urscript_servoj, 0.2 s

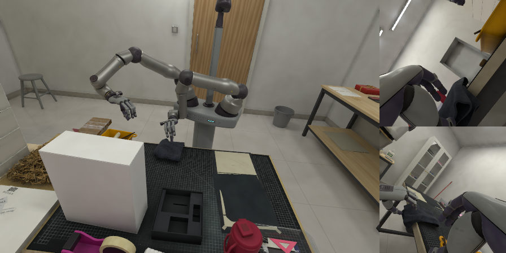R joints 29 44 72 50 84 -124, 500 -303 120, 12 55 -83, 18 81 56, 52, tips 17 17 137, 26 86 138, 6 86 138, -15 86 134. L joints -56 87 116 -96 106 169, 439 -73 16, 69 51 -52, -59 -2 -81, 46, tips 17 -23 137, 26 -88 138, 5 -82 137, -15 -83 134. Camera 1281 368 654, -81 -31 -50, -40 91 7
servoj([0.4991, 0.7713, 1.2481, 0.8751, 1.4683, -2.1577]) # right
rq_move(129) # right
set_thumb([0.017, 0.017, 0.137]) # right
set_index([0.026, 0.086, 0.138]) # right
set_middle([0.006, 0.086, 0.138]) # right
set_ring([-0.015, 0.086, 0.134]) # right
servoj([-0.9771, 1.5167, 2.0314, -1.6708, 1.8492, 2.9411]) # left
rq_move(145) # left
set_thumb([0.017, -0.023, 0.137]) # left
set_index([0.026, -0.088, 0.138]) # left
set_middle([0.005, -0.082, 0.137]) # left
set_ring([-0.015, -0.083, 0.134]) # left

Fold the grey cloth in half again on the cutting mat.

set_middle([0.005, 0.086, 0.138]) # right
servoj([-0.9675, 1.5155, 2.0348, -1.6779, 1.8542, 2.9432]) # left
rq_move(144) # left
set_thumb([0.017, -0.020, 0.137]) # left
set_index([0.026, -0.082, 0.138]) # left
set_middle([0.005, -0.083, 0.137]) # left
set_ring([-0.015, -0.084, 0.134]) # left
